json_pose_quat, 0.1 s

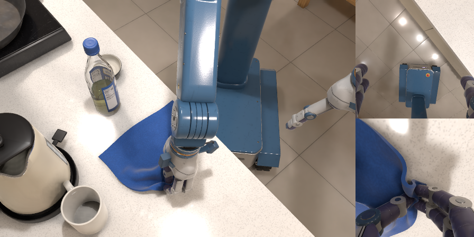R 700 -215 19, 16 -15 -98, 85 52 6, 0, tips 0 -9 145, 12 7 145, -12 6 148. L 618 87 189, 0 0 -100, 1 -100 0, 126, tips 0 75 145, 12 -74 147, -12 -74 147. Camera 967 -190 765, -50 -3 -86, -9 100 2
{"right": {"position": [0.700, -0.215, 0.019], "rotation": [0.107, 0.491, 0.864, -0.027], "gripper": 0.000, "thumb": [0.000, -0.009, 0.145], "index": [0.012, 0.007, 0.145], "middle": [-0.012, 0.006, 0.148]}, "left": {"position": [0.618, 0.087, 0.189], "rotation": [0.002, -1.000, -0.006, 0.000], "gripper": 0.126, "thumb": [0.000, 0.075, 0.145], "index": [0.012, -0.074, 0.147], "middle": [-0.012, -0.074, 0.147]}}

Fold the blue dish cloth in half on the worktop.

{"right": {"position": [0.699, -0.218, 0.031], "rotation": [0.104, 0.482, 0.869, -0.028], "thumb": [0.000, 0.021, 0.126], "index": [0.012, -0.013, 0.135], "middle": [-0.012, -0.022, 0.132]}, "left": {"position": [0.619, 0.087, 0.188]}}
